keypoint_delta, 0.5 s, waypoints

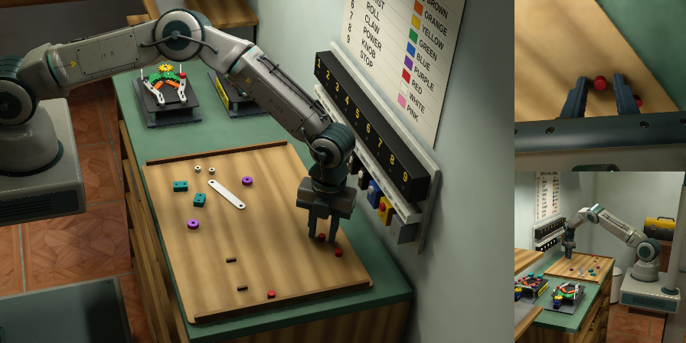R 170 1014 1134, 0 100 0, 94 0 -34, 31. Base. Camera 1038, 2 60 80, 100 -3 0

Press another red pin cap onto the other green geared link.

R499493501525500490478500506 B500500500
